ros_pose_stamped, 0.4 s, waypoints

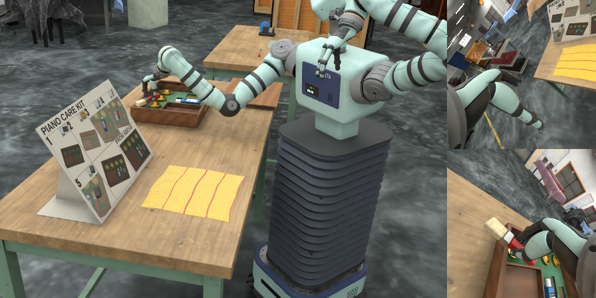R 555 -472 114, 0 0 -100, 36 -93 0, 11, tips 13 26 105, 18 50 106, 3 50 105. L 379 268 402, 1 -1 -100, -97 -26 -1, 81, tips 13 10 103, 18 -89 104, 3 -90 105. Base. Camera 1252 1041 725, -51 -73 -45, -83 56 4
right_pose: {position: {x: 0.5553, y: -0.4720, z: 0.1139}, orientation: {x: -0.983, y: -0.186, z: -0.002, w: 0.000}}
right_gripper: {position: 0.0112}
right_thumb: {thumb_x: 0.0135, thumb_y: 0.0262, thumb_z: 0.1048}
right_index: {index_x: 0.0181, index_y: 0.0497, index_z: 0.1056}
right_middle: {middle_x: 0.0033, middle_y: 0.0504, middle_z: 0.1048}
left_pose: {position: {x: 0.3789, y: 0.2685, z: 0.4024}, orientation: {x: 0.794, y: -0.609, z: 0.005, w: 0.001}}
left_gripper: {position: 0.0806}
left_thumb: {thumb_x: 0.0127, thumb_y: 0.0103, thumb_z: 0.1033}
left_index: {index_x: 0.0178, index_y: -0.0890, index_z: 0.1043}
left_middle: {middle_x: 0.0034, middle_y: -0.0895, middle_z: 0.1052}
base: {forward: 0.0000, left: 0.0000, turn_left: 0.000}

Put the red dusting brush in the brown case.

right_pose: {position: {x: 0.4481, y: -0.5180, z: 0.1129}, orientation: {x: -0.999, y: 0.043, z: 0.004, w: 0.000}}
right_gripper: {position: 0.0000}
right_thumb: {thumb_x: 0.0155, thumb_y: 0.0405, thumb_z: 0.1004}
right_index: {index_x: 0.0174, index_y: 0.0402, index_z: 0.1025}
right_middle: {middle_x: 0.0035, middle_y: 0.0461, middle_z: 0.1031}
left_pose: {position: {x: 0.3790, y: 0.2686, z: 0.4024}, orientation: {x: 0.794, y: -0.609, z: 0.005, w: 0.000}}
base: {forward: 0.0001, left: 0.0001, turn_left: 0.000}
